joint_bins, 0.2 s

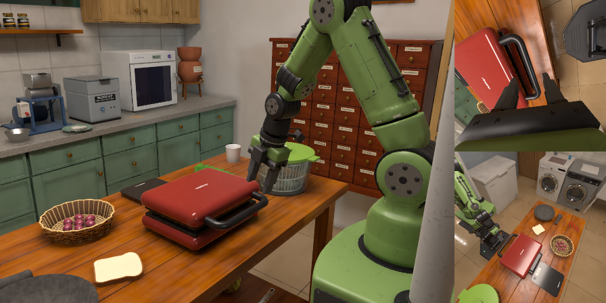R joints 0 25 -18 127 -11 13 -93, 396 -72 181, 28 -2 -96, -95 14 -28, 50. Torso joints 330. Camera -120 688 559, 61 -74 -30, -77 -64 0

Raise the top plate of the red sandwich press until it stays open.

130 143 131 130 122 108 108 135 128
